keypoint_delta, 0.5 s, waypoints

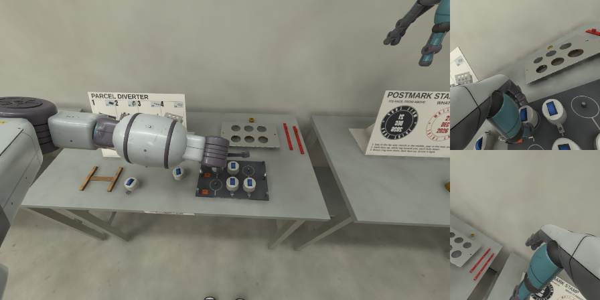R 492 172 504, 0 100 0, 4 0 100, 119, tips 21 -14 152, 30 130 154, 6 130 155. L -32 601 430, 0 100 0, 19 0 -98, 41, tips 22 -27 153, 30 -89 155, 6 -89 154. Base. Head 3 50. Camera 662, 0 77 64, 100 0 0

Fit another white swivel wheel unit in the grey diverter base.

R500500499500502503500498503t500500500 L500513500498499514503499484t501476494i499516496m500509497 B500500500
